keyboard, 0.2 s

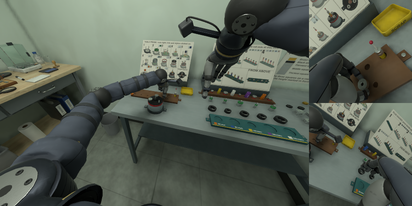R 179 180 321, 0 100 0, 37 0 93, 96, tips 15 -12 123, 21 106 124, 4 106 125, -13 107 122, -28 104 102. L 74 422 611, -1 100 0, -27 0 -96, 10, tips 15 -29 124, 15 -64 125, 7 -45 63, -10 -42 56, -22 -41 51. Camera 450, 0 62 78, 100 0 0

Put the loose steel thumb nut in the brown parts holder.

L> f1 x3 thumb -2 9 2 index -1 -7 3
